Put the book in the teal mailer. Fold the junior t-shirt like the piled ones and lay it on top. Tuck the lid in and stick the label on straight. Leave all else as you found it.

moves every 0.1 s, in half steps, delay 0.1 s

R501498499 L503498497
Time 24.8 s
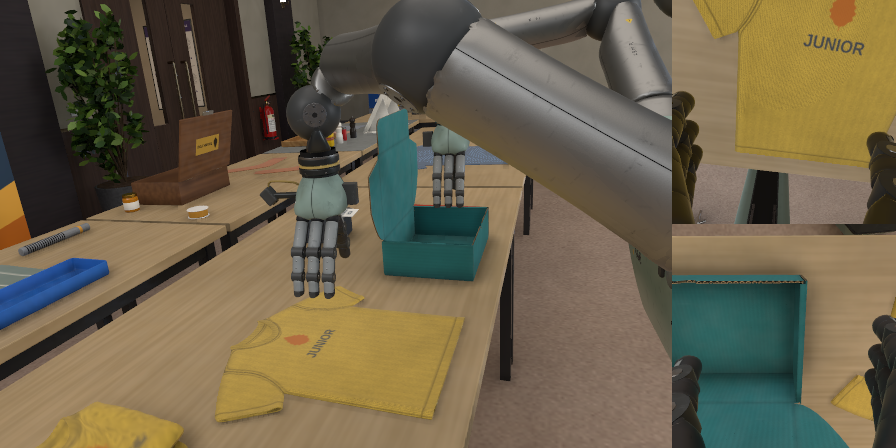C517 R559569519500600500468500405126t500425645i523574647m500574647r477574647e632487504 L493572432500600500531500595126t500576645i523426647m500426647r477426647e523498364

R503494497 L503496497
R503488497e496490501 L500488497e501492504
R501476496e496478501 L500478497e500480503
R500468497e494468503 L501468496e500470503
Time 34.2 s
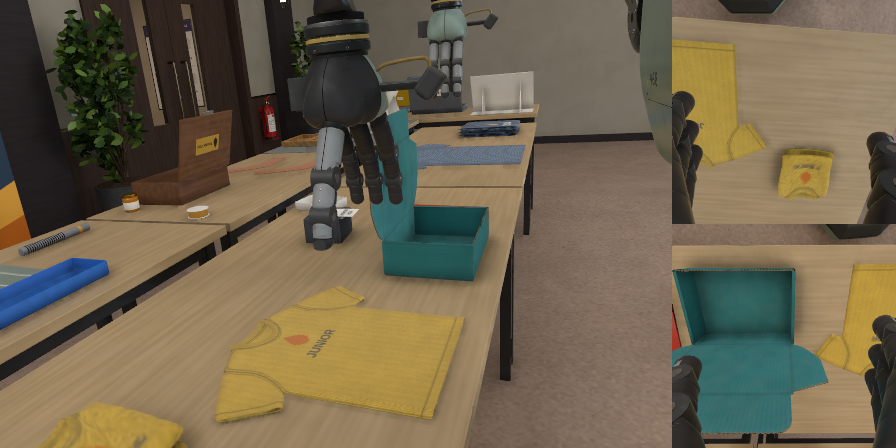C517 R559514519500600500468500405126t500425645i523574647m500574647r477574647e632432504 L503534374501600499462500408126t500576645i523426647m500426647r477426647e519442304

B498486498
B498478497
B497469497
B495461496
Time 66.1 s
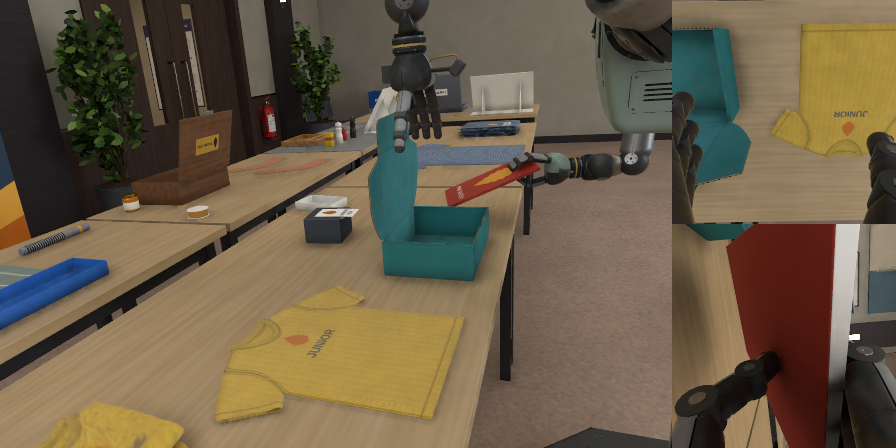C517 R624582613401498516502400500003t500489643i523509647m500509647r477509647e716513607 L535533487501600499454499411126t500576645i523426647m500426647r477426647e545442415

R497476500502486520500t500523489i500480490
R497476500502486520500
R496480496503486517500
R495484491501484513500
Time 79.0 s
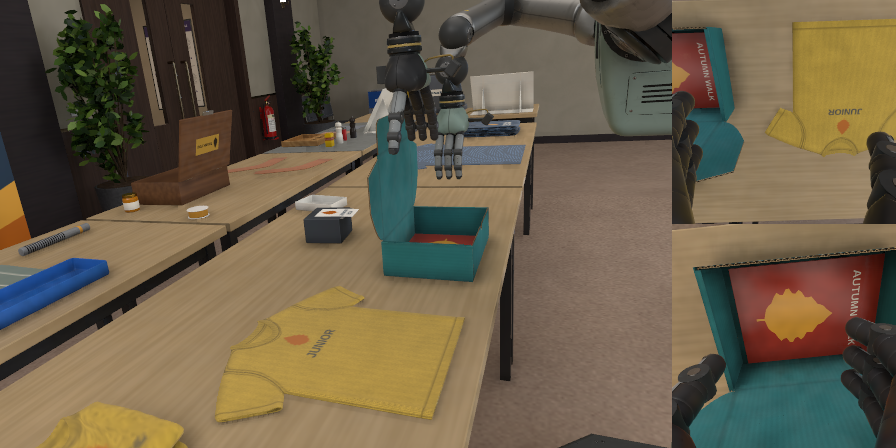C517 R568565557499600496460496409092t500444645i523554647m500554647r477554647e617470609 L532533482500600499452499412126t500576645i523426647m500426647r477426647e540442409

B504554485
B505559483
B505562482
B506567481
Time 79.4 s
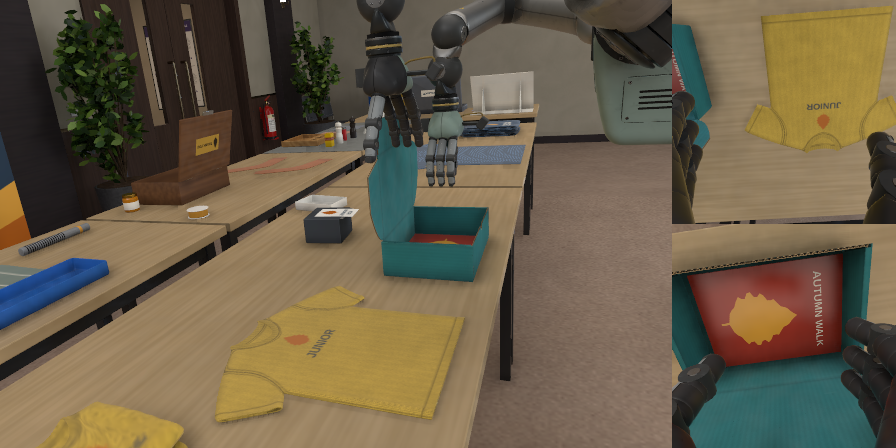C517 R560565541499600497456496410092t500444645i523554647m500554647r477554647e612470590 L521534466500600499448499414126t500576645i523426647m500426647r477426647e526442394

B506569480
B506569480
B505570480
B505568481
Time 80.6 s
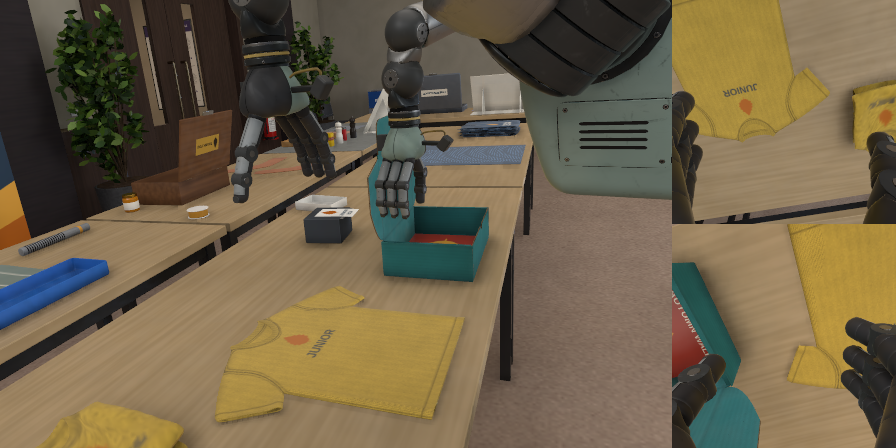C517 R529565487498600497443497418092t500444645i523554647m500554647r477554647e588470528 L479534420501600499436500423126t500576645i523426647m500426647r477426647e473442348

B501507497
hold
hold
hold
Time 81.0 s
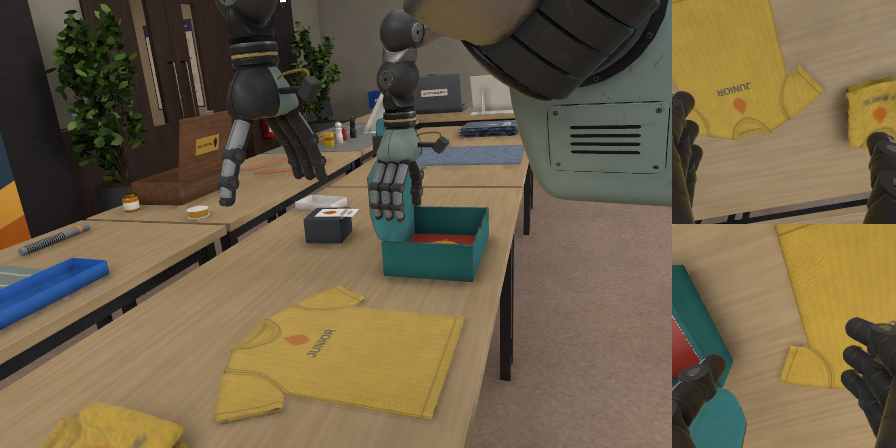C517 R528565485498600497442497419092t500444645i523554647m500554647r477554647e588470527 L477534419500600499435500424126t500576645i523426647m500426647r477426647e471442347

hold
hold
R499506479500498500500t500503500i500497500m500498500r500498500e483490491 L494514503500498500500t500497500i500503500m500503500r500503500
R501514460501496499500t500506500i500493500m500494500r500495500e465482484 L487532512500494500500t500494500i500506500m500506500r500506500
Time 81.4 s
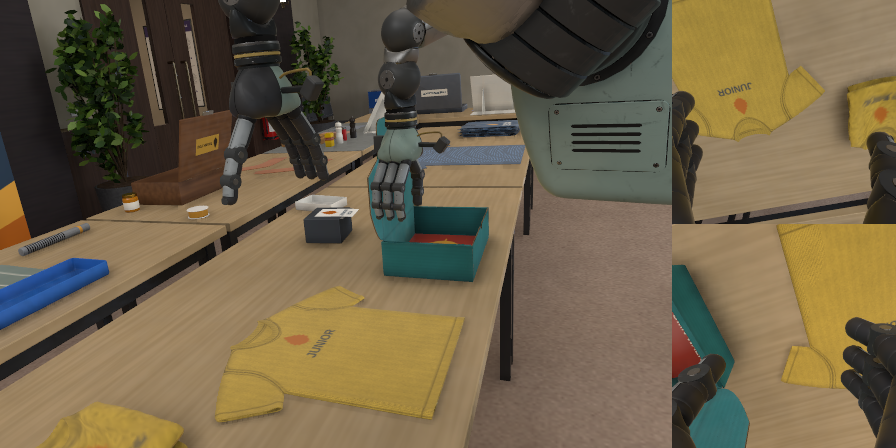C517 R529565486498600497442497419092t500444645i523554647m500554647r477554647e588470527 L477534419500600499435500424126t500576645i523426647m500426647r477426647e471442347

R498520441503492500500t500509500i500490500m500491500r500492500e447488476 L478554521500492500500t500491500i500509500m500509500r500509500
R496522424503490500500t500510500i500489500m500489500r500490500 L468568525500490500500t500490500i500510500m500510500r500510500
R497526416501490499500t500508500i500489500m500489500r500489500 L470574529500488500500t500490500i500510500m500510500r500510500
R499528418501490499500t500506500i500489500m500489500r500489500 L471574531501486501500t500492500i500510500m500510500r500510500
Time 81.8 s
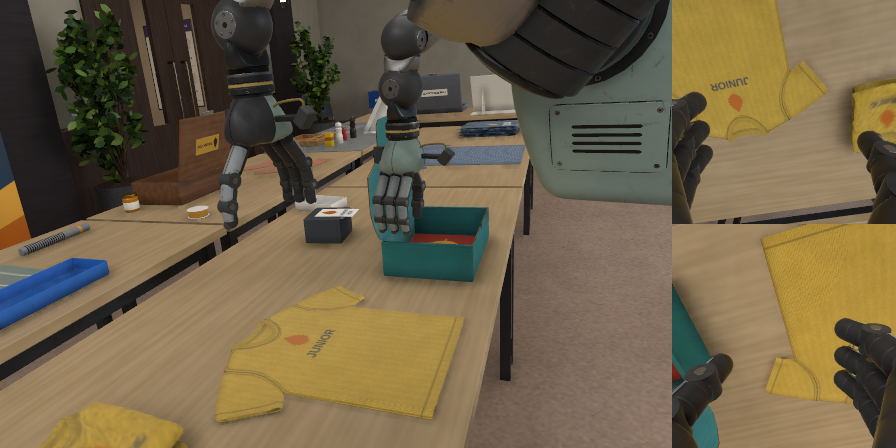C517 R528569474499600499446498416076t500452645i523545646m500545647r477546647e577468522 L473544423501600499440499420113t500567645i523436647m500436647r477436647e468448354

R497528416501490499500t500506500i500495500m500490500r500489500 L473574532500488503500t500494500i500511500m500511500r500511500
R496526415503490500500t500507500i500495500m500495500r500495500 L471572531500488503500t500494500i500511500m500511500r500511500e486540546
R496526415503490500500t500509500i500496500m500496500r500495500 L468570528501488501500t500493500i500511500m500511500r500511500e489540544
R499528412501490499500t500505500 L466572528501488501500t500492499i500511500m500511500r500511500e489546544
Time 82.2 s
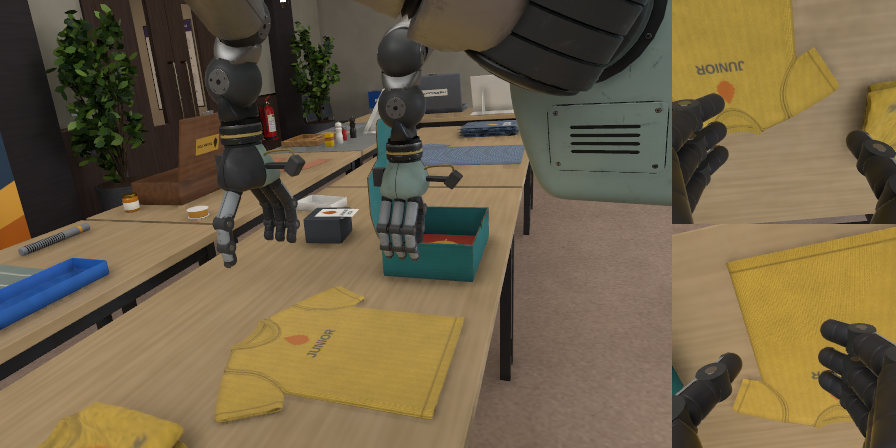C517 R527575456500600500453500412058t500459645i523536647m500534647r477534647e560472513 L466561430500600498447498415091t500558646i523449647m500449647r477449647e464457364

R500528414501490499500t500505500 L466570528501488501500t500492499i500511500m500511500r500511500e491550542
R500530417501490499500i500498500m500498500r500498500 L468568531501488501500t500491500i500512500m500512500r500512500e495550544
R500538425500492500500t500507499i500496500m500496499r500496499 L470566529501488501500t500490500i500505500m500505500r500505500e495556541
R497548433t500501500i500499500m500499500r500500499 L470568529501488501500t500490500i500505500m500505500r500505500e494568537
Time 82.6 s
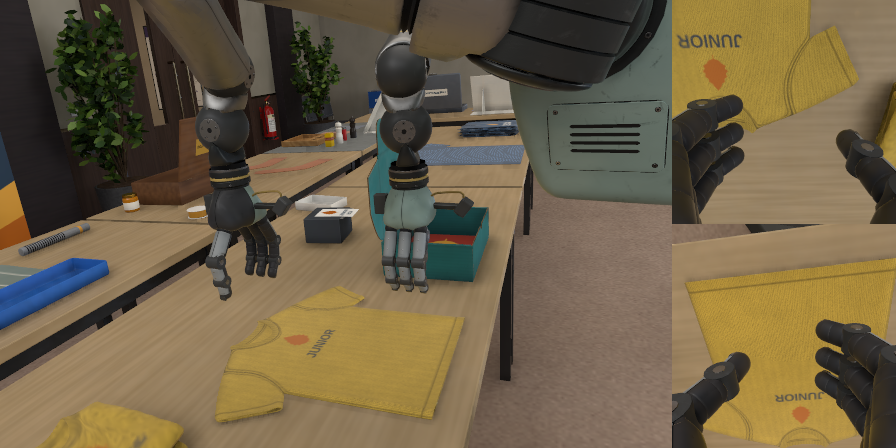C517 R526582438501600502459502409050t500465645i523532647m500532647r477532647e544477498 L458576437500600498456498410070t500550645i523462647m500462647r477462647e463467373

R498558443500498500500t500501500m500501500r500501500 L473570526501490501500t500490500i500504500m500504500r500504500e495572532
R501566446t500499500 L477576522t500490500e501568535
R502568451i500501500e474566456 L483578519501498501500t500497499i500503499m500503499r500503499e508560540
R504566455e481570460 L490576515t500488498i500507499m500507499r500507499e506562533
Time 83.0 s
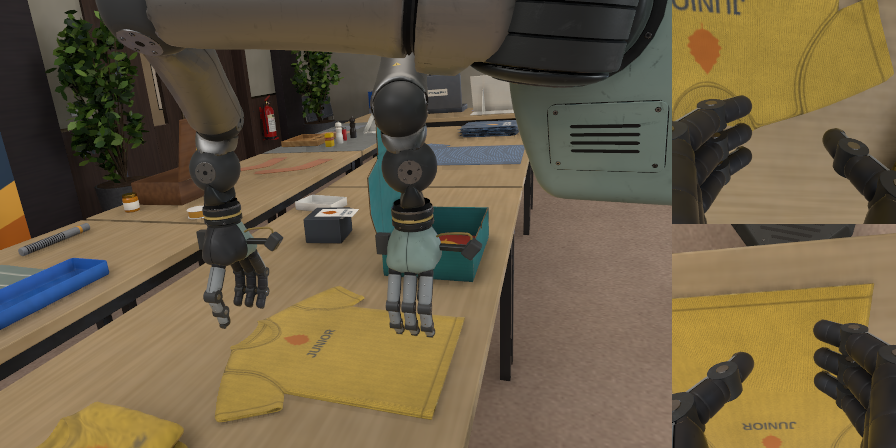C517 R525594424502600502462503408047t500467645i523531647m500531647r477531647e535487486 L451592443500600498462499408053t500539645i523468647m500468647r477468647e462481381

R502554462e487552466 L494564511t500498500i500500499m500500499r500500499e504564521
R501536472 L496544510t500496500i500501500m500501500r500501500e505548517
R502516484 L499522504t500501501i500497501m500497501r500497501e504524513
Le501508507
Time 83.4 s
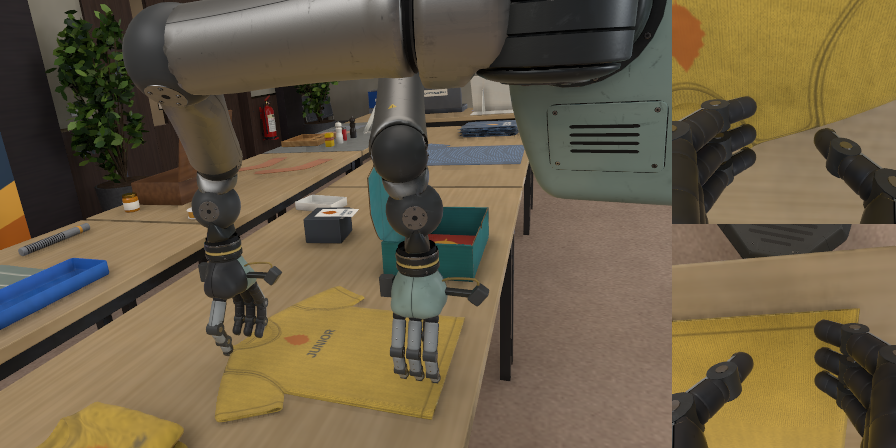C517 R525606416502600502461503408047t500467645i523531647m500532647r477532647e531498477 L449607446500600498462499407045t500533645i523470646m500470646r477470646e463493386

R503500500 L503498500t500501500
Li500499500m500499500r500499500
hold
hold
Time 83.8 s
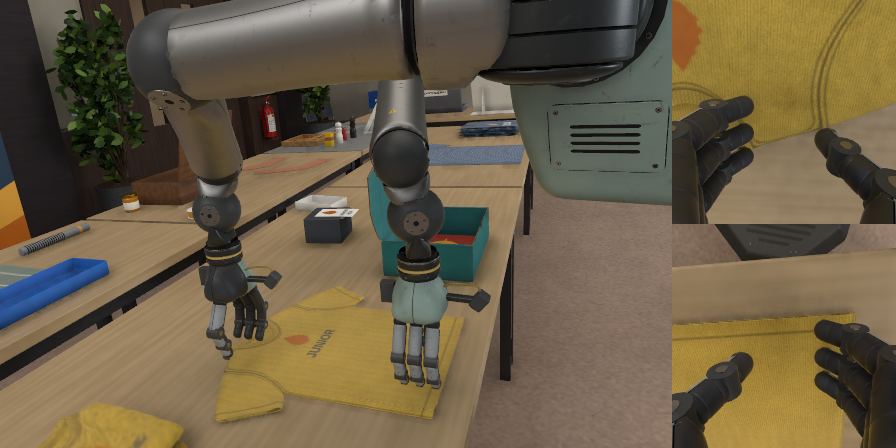C517 R525607415501600502461503408047t500467645i523531647m500532647r477532647e531499477 L449608446500600499462499407047t500533645i523468647m500468647r477468647e463493386

R504498501 L504496501
R506498503
hold
hold
hold
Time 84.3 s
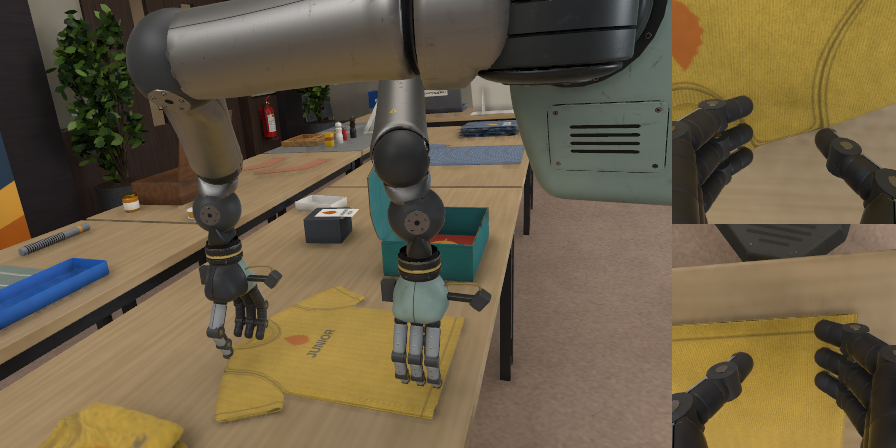C517 R525607416501600502462503408047t500467645i523531647m500532647r477532647e531499477 L449607446500600499462499407048t500534645i523468647m500468647r477468647e463493386

R501510499499500501500 L504510501
R503524497497500503500 L506522503504500499500
R503528497494500503500 L506528503506500497500
R501526499494500503500 L504526501504500499500
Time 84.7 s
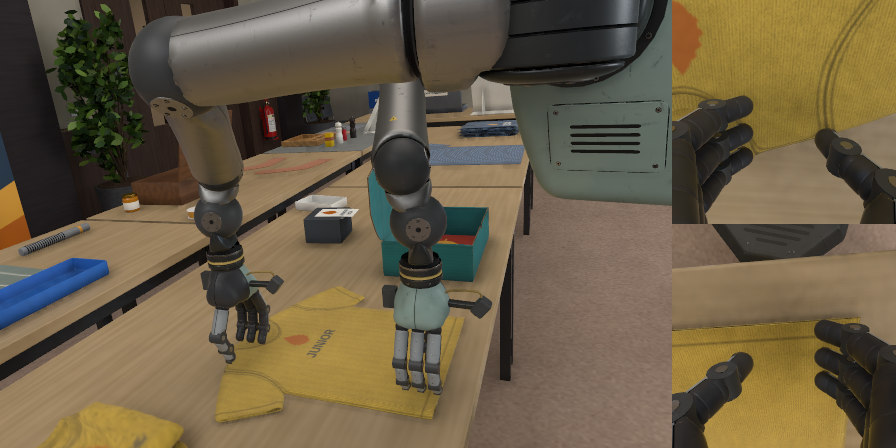C517 R525610415500600501462501408047t500467645i523531647m500532647r477532647e532501477 L449611446501600501462501407048t500534645i523468647m500468647r477468647e464495386

R503524500 L504520501503500500500
R504518499 L503514500
R504508499 L501508499
hold
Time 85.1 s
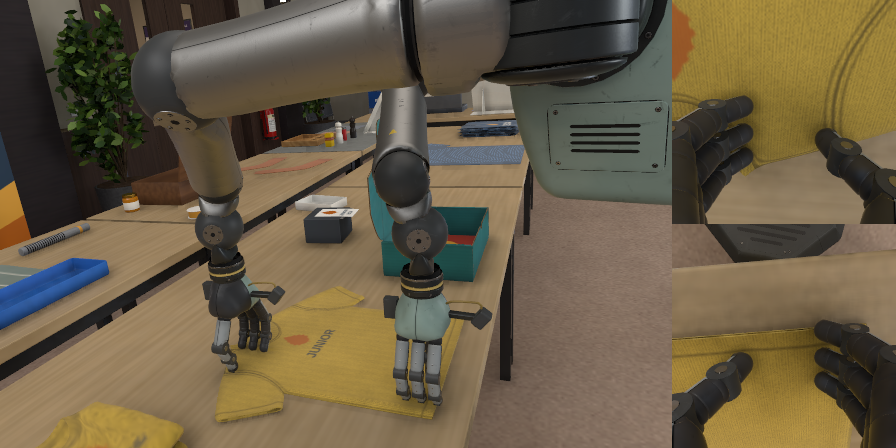C517 R525614415499600499461499408048t500466645i523531646m500531647r477531647e533504478 L450614447501600502462503407048t500534645i523468647m500468647r477468647e464498385

R503508500
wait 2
Rt500503500i500497500m500497500r500497500 Lt500497500i500504500m500504500r500504500
Rt500504500i500496500m500495500r500495500 Lt500495500i500505500m500505500r500505500
Ri500496500 Li500505500m500505500r500505500
Rt500504500i500496500m500495500r500495500 L503504497t500495500i500505500m500505500r500505500
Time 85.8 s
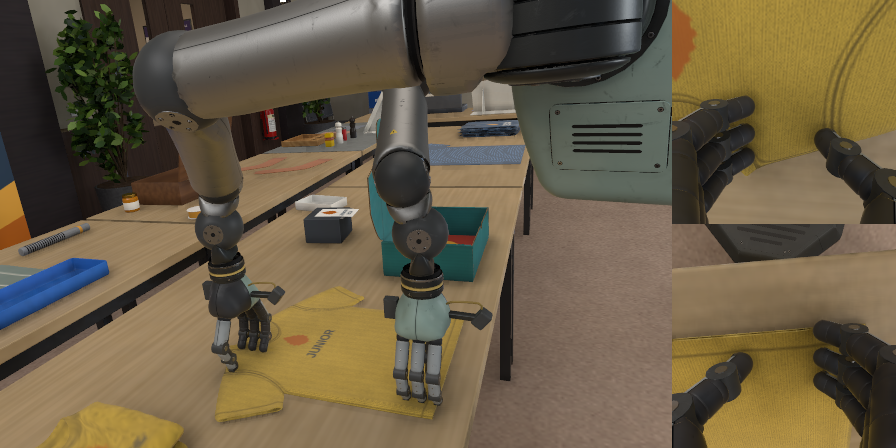C517 R525614415499600499461499408046t500467644i523530646m500530647r477530647e533505479 L450615447501600502462503407044t500532645i523470647m500470647r477470647e464499386

Rt500504500i500496500m500495500r500495500 Lt500495500i500505500m500505500r500505500
Ri500496500m500495500r500495500 Li500505500m500505500r500505500
Rt500504500i500496500m500495500r500495500 Lt500496500i500505500m500505500r500505500
Ri500496500m500495500r500495500 Lt500496500i500505500m500505500r500505500
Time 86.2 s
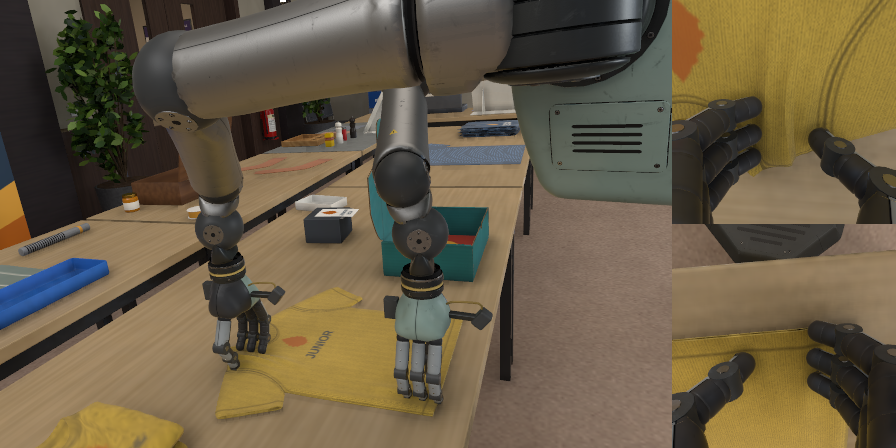C517 R525614415499600499462499408039t500468644i523526646m500525646r477525646e533505478 L450615447501600503462503407034t500528645i523475647m500476647r477476647e464499385

Rt500504500i500496500m500495500r500495500 Lt500496500i500505500m500505500r500505500
Rm500496500r500495500 Lt500496500i500505500m500505500r500505500
Rt500504500i500496500m500496500r500495500 Lt500496500i500505500m500505500r500505500
Rm500496500r500496500 Lt500496500i500505500m500505500r500505500
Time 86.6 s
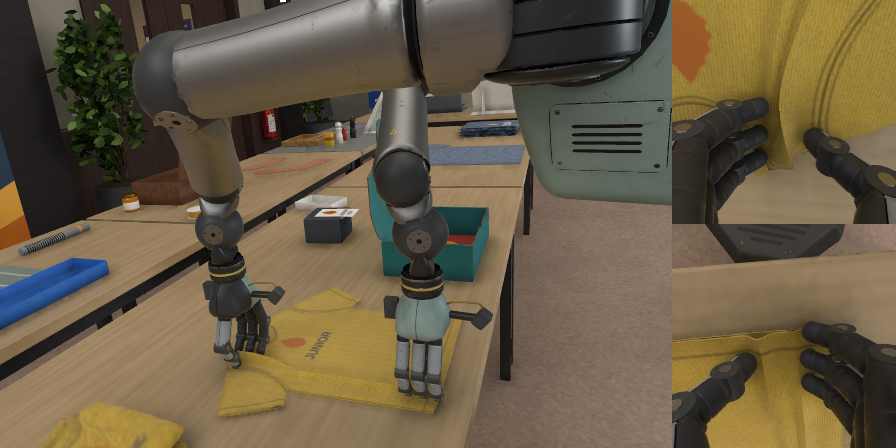C517 R525614415499600499462499408031t500470644i523522646m500519646r477519646e533505478 L450615447501600503462503407024t500523644i523481647m500482647r477482647e464499385

Rt500504500i500497500m500496500r500496500 Lt500496500i500505500m500505500r500505500
Ri500497501m500496500r500496500 Lt500496500i500505500m500505500r500505500
Rt500504500i500497501m500496500r500496500 Lt500496500i500505500m500505500r500505500
Ri500497501m500496501r500496501 Lt500496500i500505500m500505500r500505500
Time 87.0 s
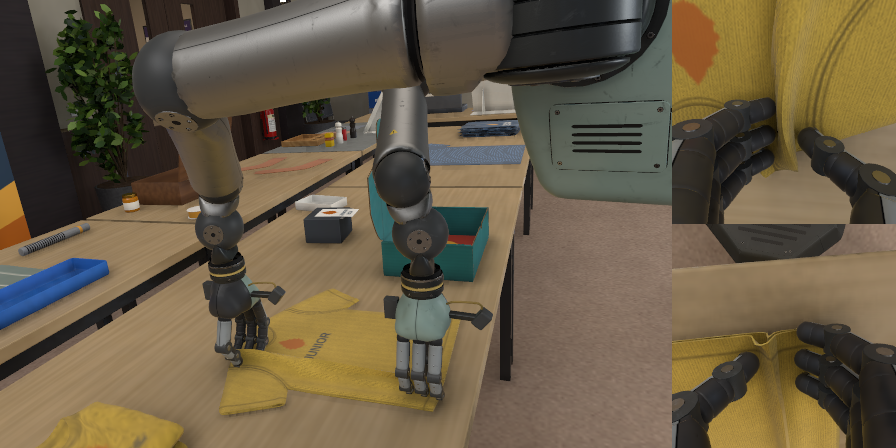C517 R525614415499600499462499408026t500472644i523518646m500515646r477515646e533505478 L450615447501600503462503407015t500519644i523486647m500486647r477487646e464499385

Rt500504500i500496500m500496500r500496500 Lt500496500i500505500m500505500r500505500
Ri500496500m500495500r500495500 Lt500496500i500505500m500505500r500505500
Rt500504500i500496500m500495500r500495500 Lt500496500i500505500m500505500r500505500
Rm500496500r500496500 Lt500496500i500505500m500505500r500505500
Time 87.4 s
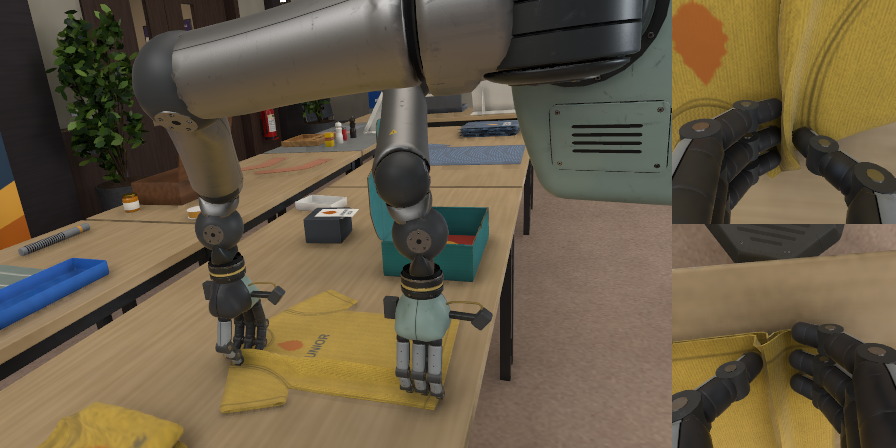C517 R525614415499600499462499408019t500475644i523514646m500511646r477510646e533505478 L450615447501600503462503407006t500515644i523491646m500492647r477492646e464499385

Ri500497501m500496501r500496501 Lt500496500i500505500m500505500r500505500
Rt500503501i500497501m500496501r500496501 Lt500495500i500505500m500506500r500505500
Rt500503501i500496501m500495500r500495500 Lt500499500i500505500m500501499
Rt500504501i500496501m500495500r500495500 Lt500487494i500506497m500508496r500506497
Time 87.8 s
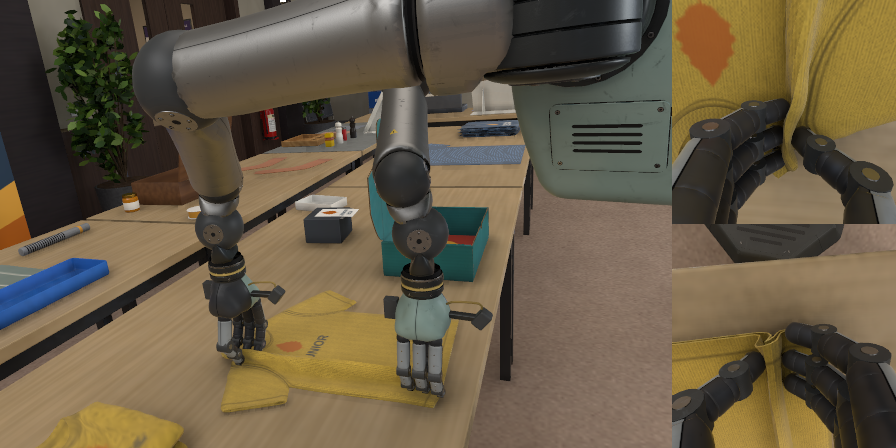C517 R525614415499600499462499408011t500477644i523510646m500506647r477505647e533505478 L450614447501600503462503407002t500514646i523496647m500494648r477497647e464498385

Rt500505500i500495500m500496500 Lt500476488i500512494m500515493r500512494
Rt500505500i500495500 Lt500469482i500515491m500519491r500515491
Rt500505500i500495500 Lr500513493
Rt500501500i500501500
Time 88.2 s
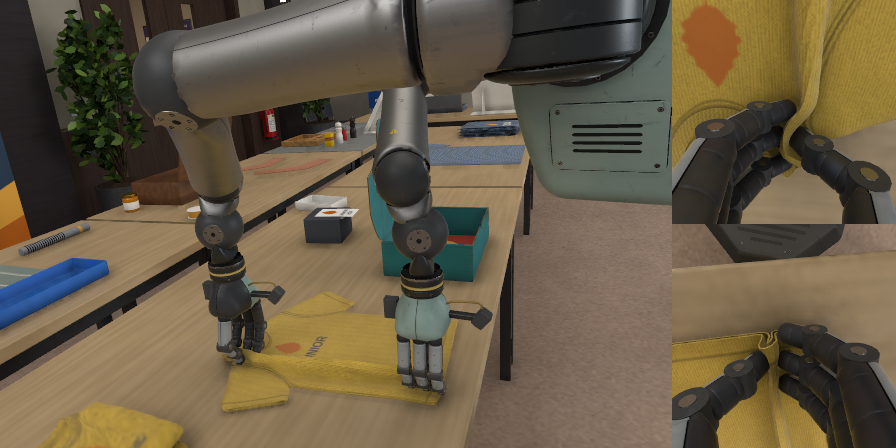C517 R525614415499600499462499408003t500480645i523504646m500501647r477500647e533505478 L450614447501600502462503407001t500512645i523500645m500493647r477504644e464499385

Rt500513496i500495498m500492497r500493497 Li500511494
Rt500523489i500490494m500487493r500488493 Lt500472483r500502499
Rt500529485i500486493m500483491r500485492
hold
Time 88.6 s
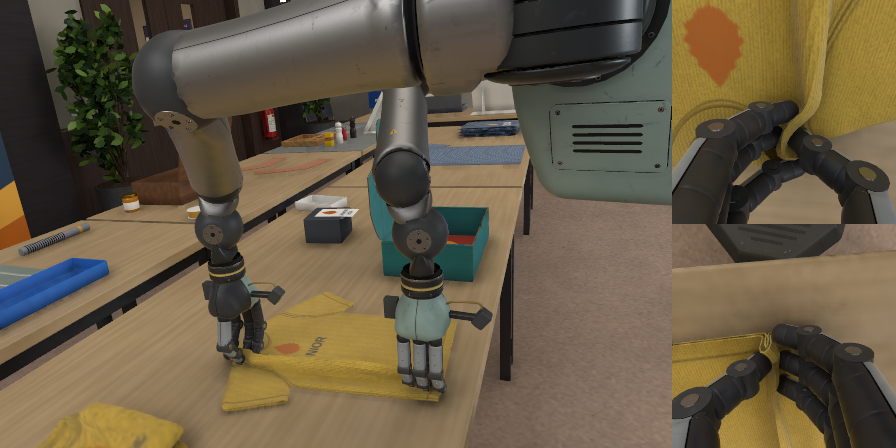C517 R525614415499600499462499408001t500482645i523499644m500502647r477496645e533505478 L450614447501600502462503407001t500511645i523501644m500493647r477513639e464499385

Ri500495497r500491495
Ri500499499
hold
R504506499 L501504499
R503496497 L503494497
R504484496 L503480497
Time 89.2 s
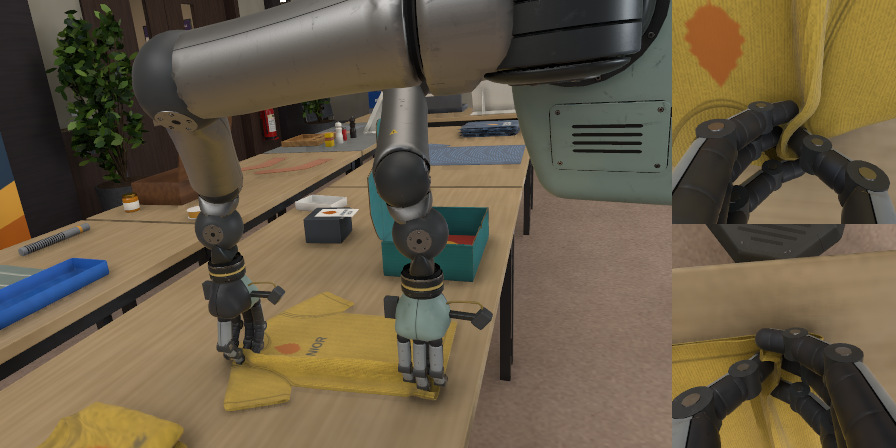C517 R525614415499600499462499408001t500484644i523490639m500503647r477492643e533504479 L450614447501600502462503407001t500511645i523501644m500493648r477513639e463498385

R506466494 L502462493
R506450494i500499500 L502448487
R504446490 L502446484
R502448487t500524486e494462494 L500448483
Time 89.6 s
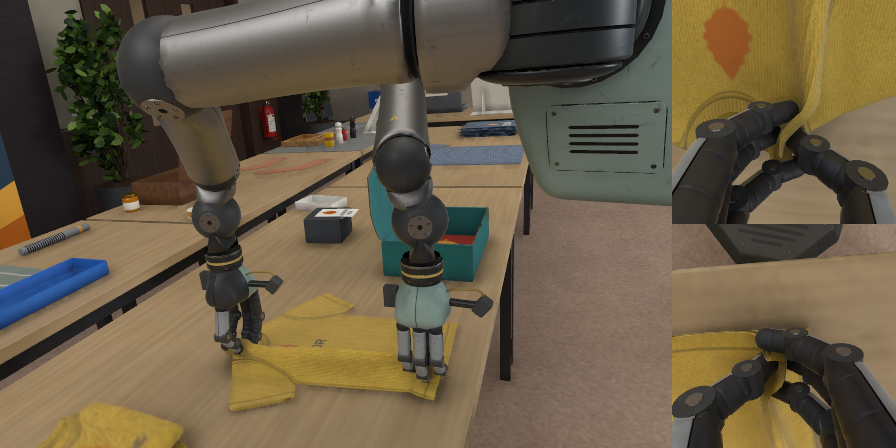C517 R525606414499600499462498408000t500487643i523489639m500505648r477492643e532499479 L450606445501600502462503407001t500509644i523501644m500491648r477513639e461492380

R500450486 L497450483
R499452484 L495450483e495466480
R500462486 L496458487e499470490
R502472490 L500468492
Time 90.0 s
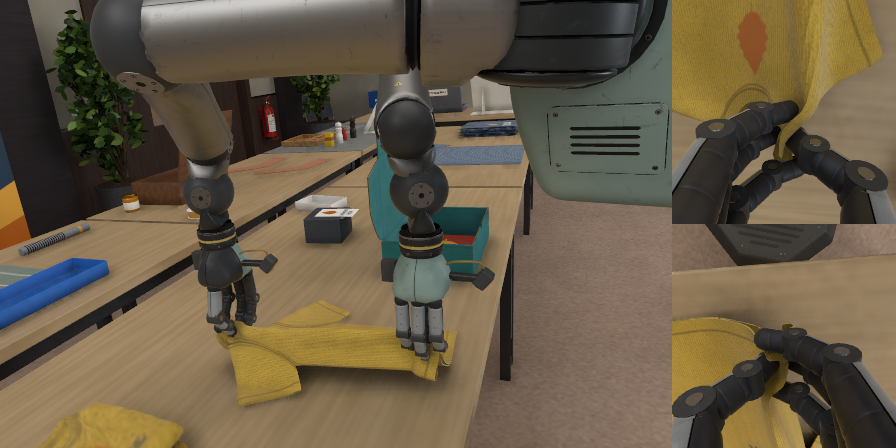C517 R525597411499600499462499408000t500487643i523489639m500505648r477492643e531493478 L449597442501600503462503407001t500509644i523501644m500491648r477513639e460487376

R501486496 L501482496
R504496499
hold
hold
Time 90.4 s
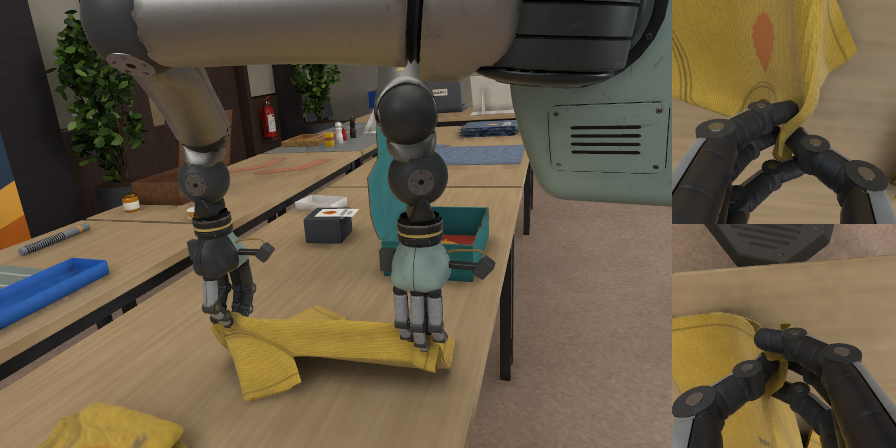C517 R525593410499600499462499408000t500488643i523489639m500505648r477492643e531491477 L449593440501600502462503407001t500509644i523501644m500491648r477513639e460484375

R503500500
hold
R503498500 L501496499
R501488496499500501500 L501488496
R500476492494500503500 L500478492
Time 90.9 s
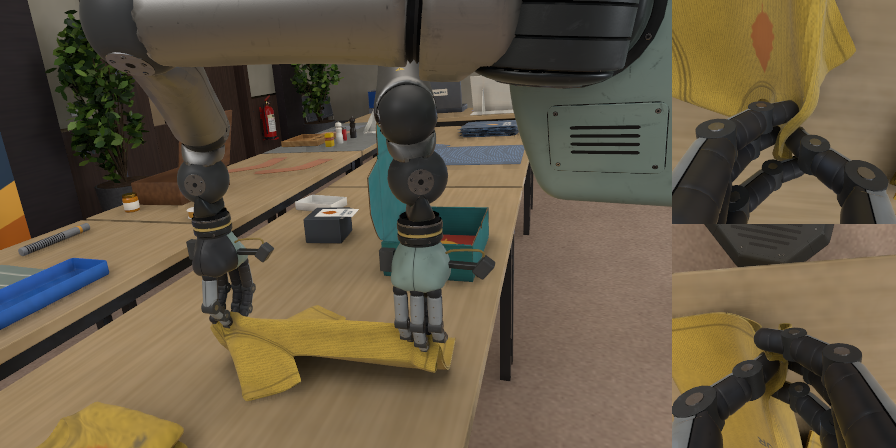C517 R524593410499600499462498408000t500488643i523489639m500505648r477492643e531491477 L449593440501600502462502407001t500509644i523501644m500491648r477513639e460484375

R500464483493500504500 L497464486
R500456477491500503500 L496454482
R500452477491500503500 L495450477
R500450480490500504500 L495450477
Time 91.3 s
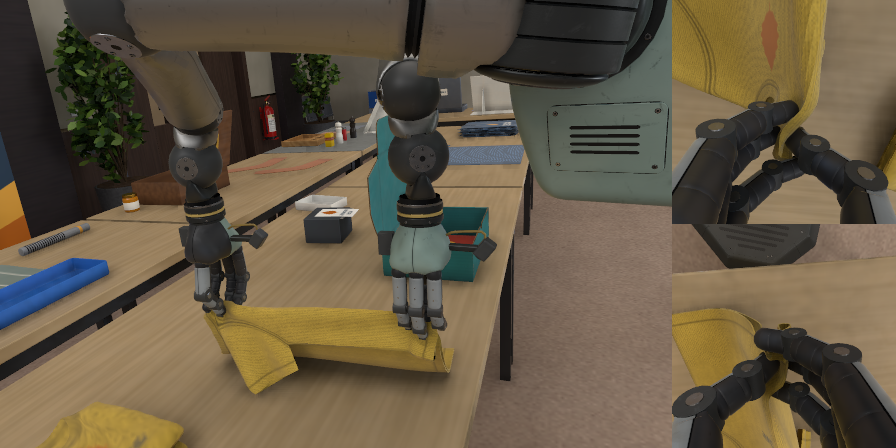C517 R524585406497600493462493408000t500488643i523489639m500505648r477492643e532488478 L448585437501600502462503407001t500509644i523501644m500491648r477513639e459480370

R499450482490500504500 L493448479
R498450480490502504500 L495448483
R498448480491502503500 L493448484e505466485
R498448480491500503500 L495448483e505468485
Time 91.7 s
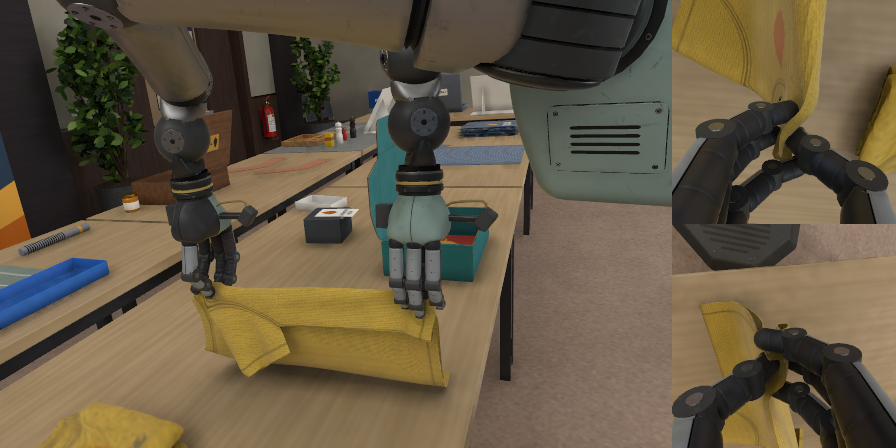C517 R522574402494599486462485409000t500488643i523489639m500505648r477492643e533483481 L446575432501600502462503407001t500509644i523501644m500491648r477513639e459474364

R498450480490500504500t500523487 L496448479
R496450479490500504500 L498448477
R498448480490500504500 L498448480
R500448480490500504500 L496448479
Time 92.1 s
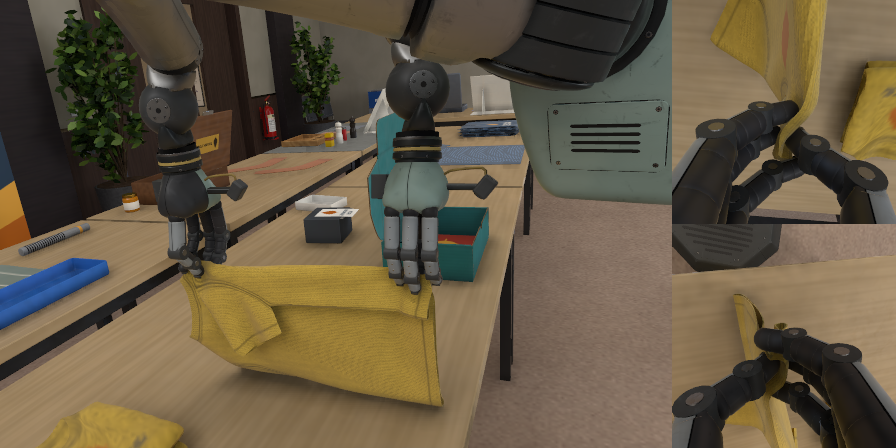C517 R521563397491597479463478410000t500488643i523489639m500505648r477492643e534479483 L444564428501600502462503407001t500509644i523501644m500491648r477513639e460468358

R500448480490500504500e510476507 L498448477
R498448480491502503500 L498448477
R499450479491502503500 L498448477e510472482
R499450479490500504500 L495444477e514462486
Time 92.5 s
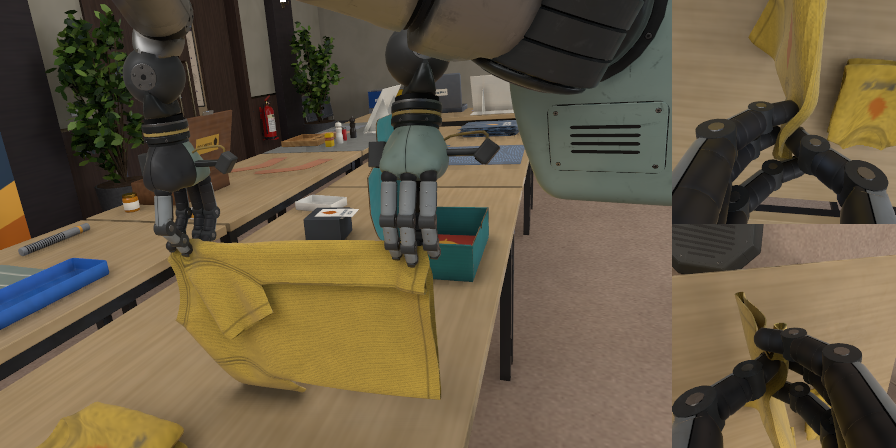C517 R520552393489596473463470412000t500488643i523489639m500506648r477492643e536474484 L443553423501600503462503407001t500509644i523501644m500491648r477513639e461463352

R500452480490500504500 L496444479e517456486
R499452482490500504500 L498446480e516464488
R499452479490500504500 L498448480e513472488
R498454480491500503500 L498454480e516472490
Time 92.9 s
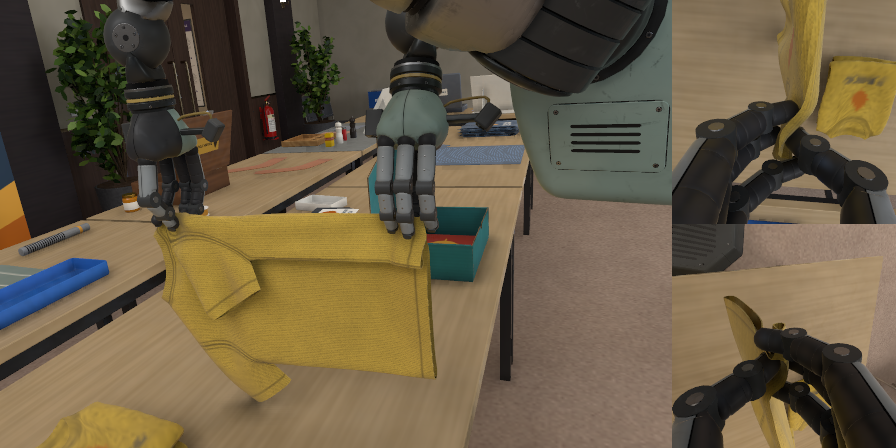C517 R519542388486593466465463414000t500488643i523489639m500506648r477492643e538470485 L442542418501600503462503407001t500509644i523501644m500491648r477513639e464454348

R497462483493500504500 L499460484e517470495
R499474490494500503500 L500470489e513476499
R501486496 L501482496e506486503
hold
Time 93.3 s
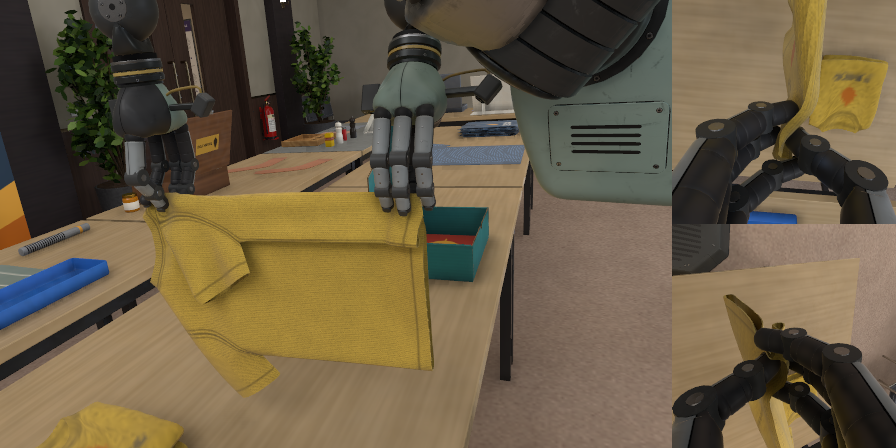C517 R518535385484591462466458416000t500488643i523489639m500506648r477492643e538468485 L441535415501600503462503407001t500509644i523501644m500491648r477513639e467449345

hold
R503500500
hold
hold
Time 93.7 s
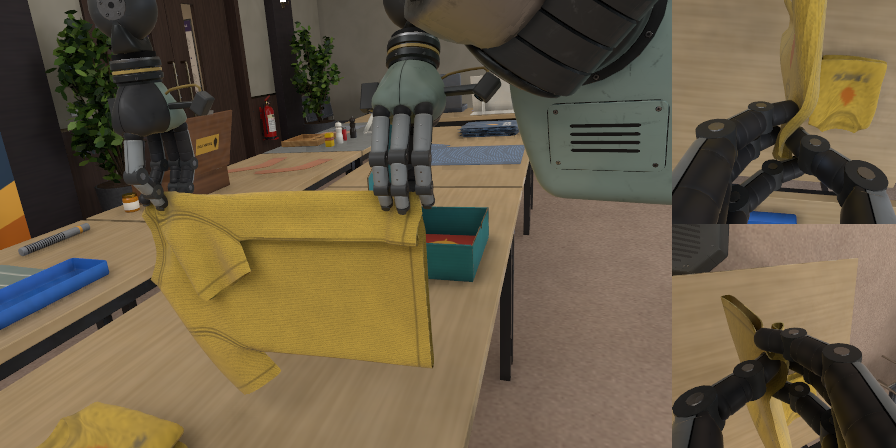C517 R517535385484591461466458416000t500488643i523489639m500506648r477492643e538467485 L441535415501600502462503407001t500509644i523501644m500491648r477513639e468448345

hold
hold
hold
hold
